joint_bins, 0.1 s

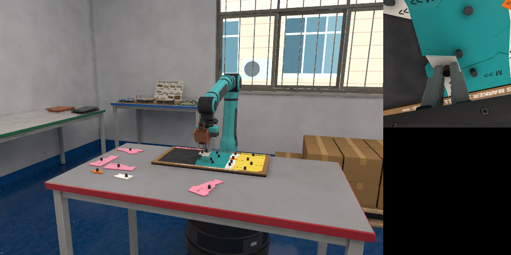R joints 2 -12 115 0 77 0, 532 -15 68, 0 1 -100, 3 100 1, 10. Base. Camera 1852 340 477, -93 -31 -21, -31 95 0

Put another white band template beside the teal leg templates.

133 126 131 128 129 129 1 128 128 128
